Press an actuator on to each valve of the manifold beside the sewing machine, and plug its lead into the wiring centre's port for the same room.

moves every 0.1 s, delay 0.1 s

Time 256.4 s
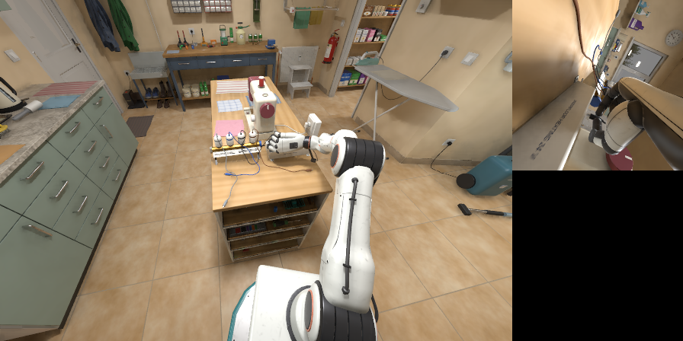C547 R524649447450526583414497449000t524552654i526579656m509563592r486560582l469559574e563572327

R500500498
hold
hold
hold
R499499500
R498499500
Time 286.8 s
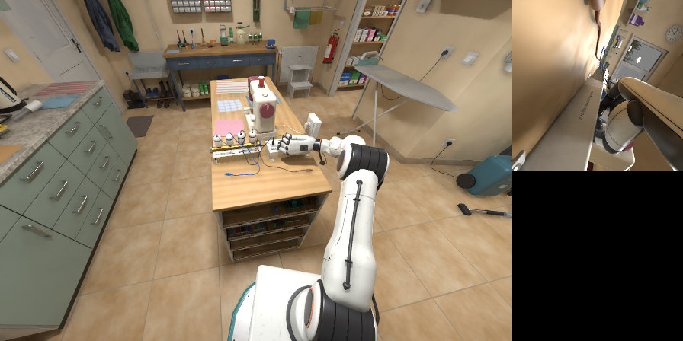C547 R539653450453526584412495452000t522553655i526578657m509564589r486561580l469559573e570579329

R500500498t504512494i503487492m500501497r499501497l499501498
R501501498t503509495i502490494m500501498
R501502498m500500501r500500499
R501503498t503512494i502488493r500500501l501500501
R500504499t504514493i503486491
R500505499t504516492i503484490l501499501
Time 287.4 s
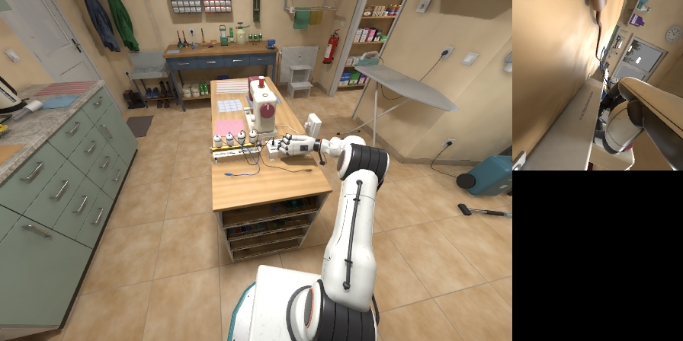C547 R539653450453525585412496452000t522553655i526578657m509564588r485561578l468560571e570579329

R500506499t505518491i504482489m500500501
Rt505520489i504480487
R500499499500500500500
hold
hold
hold
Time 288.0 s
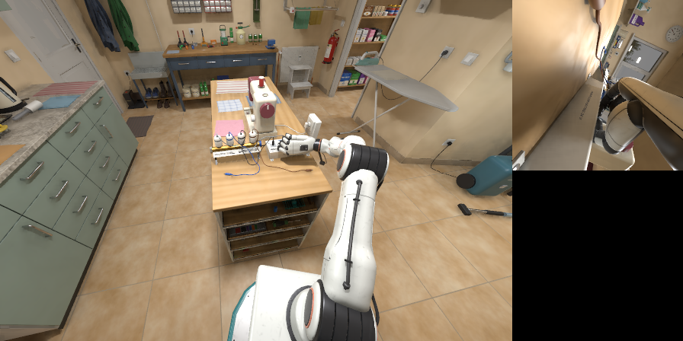C547 R539653450453525584412496452000t522553654i527578657m509564589r485561579l468559572e570579329

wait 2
R500499499
R500498499t504519490i503481488
R500496498t504518491i503482489
R501495498t503514493i502486491m500500499
hold
Rt503515492i503485490
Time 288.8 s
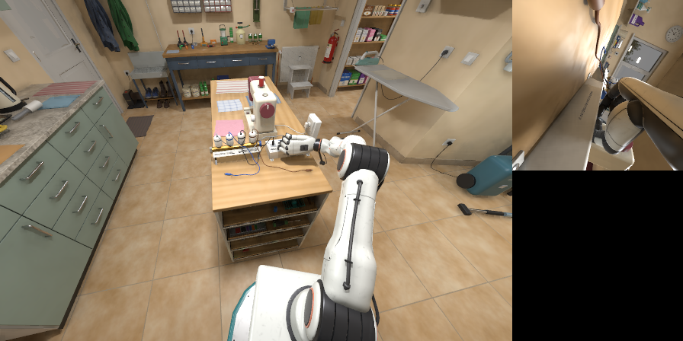C547 R539653449453525584412496452000t523552655i526578657m509564588r485561579l468559572e570579329

Rt503517491i504484490m500500501
hold
hold
R500499499
hold
hold
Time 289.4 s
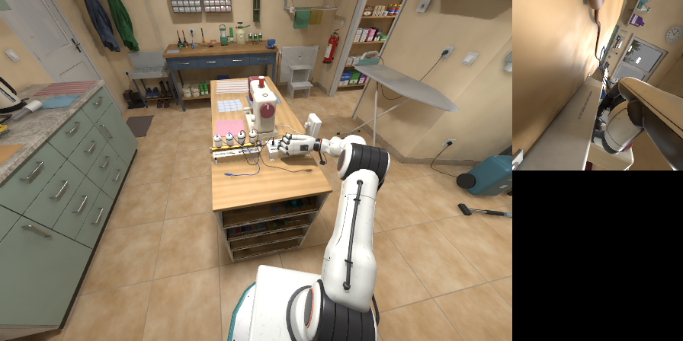C547 R539653450453525585412496452000t524552655i526578657m509564589r485561579l468559572e570579329

hold
R500499499
Rt501516491
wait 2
Rt500512494i502489493
Rt500503498i500496498
Rt500499500i500501500
Rt500498500
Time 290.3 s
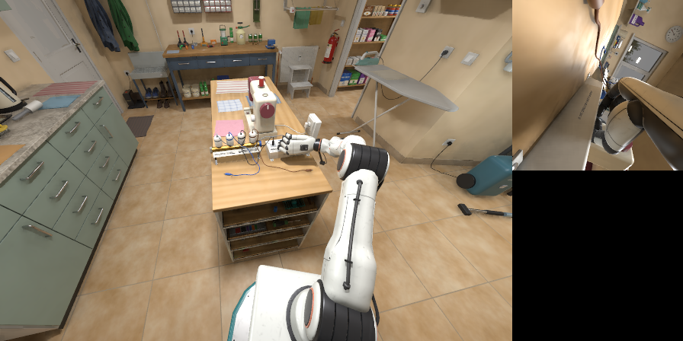C547 R539653450453525585412496452000t524552655i526578657m509564589r485561579l468559572e570579329

Rt500498500i500502500
Rt500497500i500502500
Rt500494500i499508500m500499503r500499502l500499502
Rt501492500i499511499m500498509r500498506l501498505
Rt501495500i499508499m500497511r501495507l502496506
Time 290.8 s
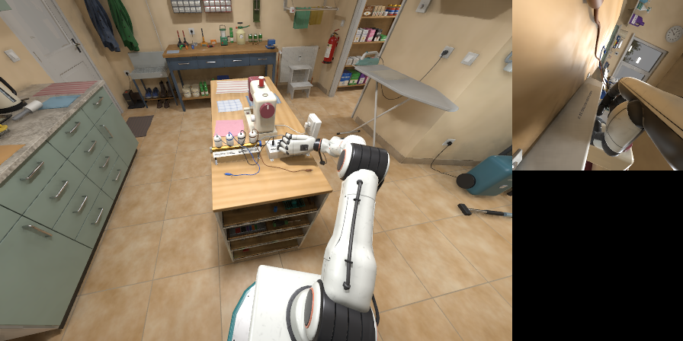C547 R539653450453525585412496452006t524546655i525585657m509564591r486560580l468559573e570579329

Rm500499510r500498508l501498507
Rm500500507
Rm500500503r500500506l501500505
Rm500500502r500500503l501500502
Rm500500502r500500503l501500503
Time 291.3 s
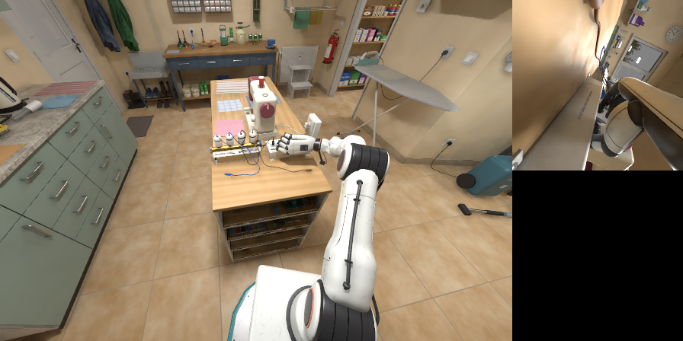C547 R539653450453525585412496452012t524543655i525590656m509561604r486557591l470556582e570579329

Rr500500502
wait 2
R503494493
R507489487
R512485480500499499500
R516485476499498498500
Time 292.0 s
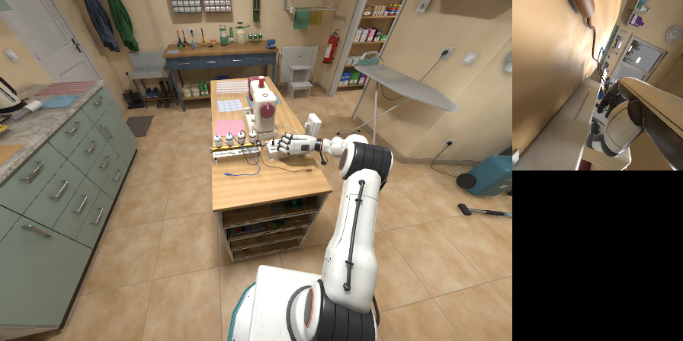C547 R540651447453525585412496452012t525543655i525590656m509561605r486557594l470556585e570576327

R517487475499494495500
R515491477498490491500
R514493480497489489500
R513493482496489488500
R513494483496489488500
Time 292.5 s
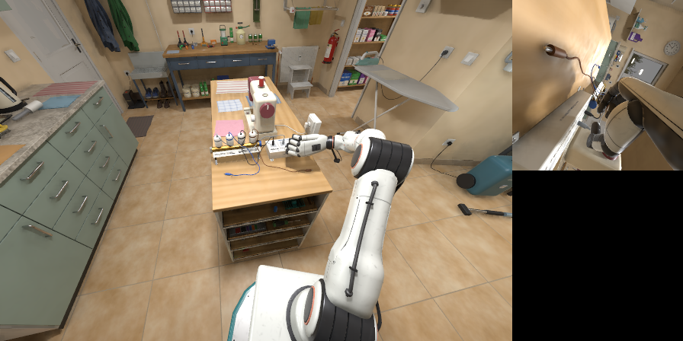C547 R548645435447533578418505442012t525543655i525590656m509561605r486557594l470556585e573569321

R512494484496490488500
R511495485496491488500
R509494486496491487500
R509494486496491487500
R509494486495492487500
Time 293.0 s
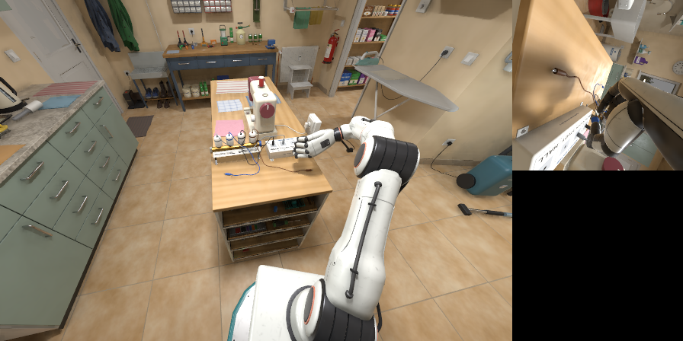C547 R555644426443550565433517428012t525543655i525590656m509561605r486557594l470556585e573566320

R509495486495493486500
R509495487495493486500
R508495487495493487500
R508495488494493487500
R507495488494493486500
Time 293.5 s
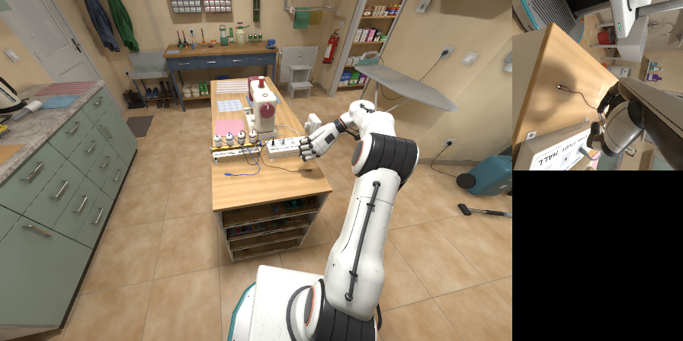C547 R560642418449568553449525418012t525543655i525590656m509561605r486557594l470556585e570564319

R507496488494494486500
R506498489494494486500
R506501492494494486500
R504505494494494486500
R503508494494494487500
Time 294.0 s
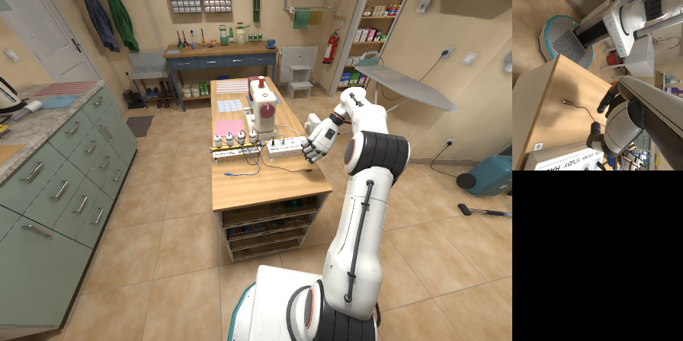C547 R565642412463585539466527410012t525543655i525590656m509561605r486557594l470556585e565563320

R503511495493494487500
R503512496493494487500
R503513496493494487500
R503512496494494487500
R502512497494494487500
